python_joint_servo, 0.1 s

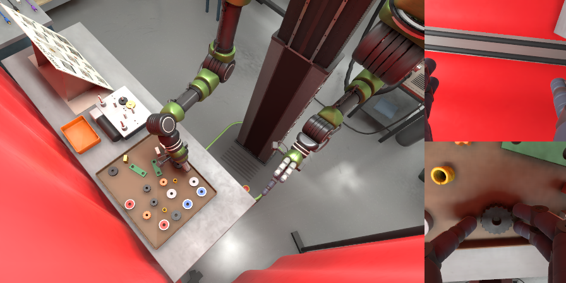R joints -7 0 102 38 -92 106, 462 -104 872, 0 -1 -100, -6 -100 1, 41, tips 0 -30 145, 12 28 147, -12 28 147. L joints -7 -55 140 -10 -31 13, 359 216 1071, 100 0 7, 7 0 -100, 126, tips 0 75 145, 12 -74 147, -12 -74 147. Torso joints 696. Base. Camera 694 193 1857, -36 -24 -90, -67 74 7
right.servo_j([-0.129, 0.000, 1.779, 0.670, -1.614, 1.845])
right.gripper.move(0.041)
right.move_thumb(0.000, -0.030, 0.145)
right.move_index(0.012, 0.028, 0.147)
right.move_middle(-0.012, 0.028, 0.147)
left.servo_j([-0.114, -0.963, 2.447, -0.179, -0.549, 0.222])
left.gripper.move(0.126)
left.move_thumb(0.000, 0.075, 0.145)
left.move_index(0.012, -0.074, 0.147)
left.move_middle(-0.012, -0.074, 0.147)
torso.move(0.696)
base.move(0.000, 0.000, 0.000)

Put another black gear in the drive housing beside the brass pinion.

right.servo_j([-0.127, -0.003, 1.775, 0.671, -1.608, 1.839])
right.move_thumb(0.000, -0.030, 0.146)
right.move_index(0.012, 0.029, 0.147)
left.servo_j([-0.114, -0.963, 2.447, -0.180, -0.549, 0.223])
